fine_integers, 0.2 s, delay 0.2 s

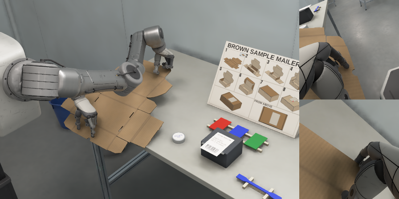R 798 -55 899, -26 -1 -97, 96 6 -26, 30, tips 15 19 122, 16 83 124, 7 47 80, -10 44 72. L 356 17 783, -26 -3 -97, -11 99 -1, 53, tips 11 -3 133, 17 -97 135, 7 -47 80, -11 -43 71. Base. Camera -355 -1162 1846, 57 60 -57, 68 -73 -8
79796,-5536,89864,-20251,-21464,2797,2960,1452,1917,12227,1624,8300,12355,666,4693,8009,-1047,4355,7170,35550,1745,78323,1645,-28744,293,5264,1090,-334,13344,1709,-9731,13532,663,-4705,8017,-1077,-4347,7095,0,0,0

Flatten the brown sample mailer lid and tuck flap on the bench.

80188,-5514,88995,-20208,-21603,2748,2896,1434,1917,12226,1572,8208,12327,620,4687,8075,-1043,4324,7204,35611,1752,78548,1661,-28749,284,5364,1090,-334,13443,1619,-9806,13459,664,-4740,7995,-1077,-4355,7096,-2,14,-4
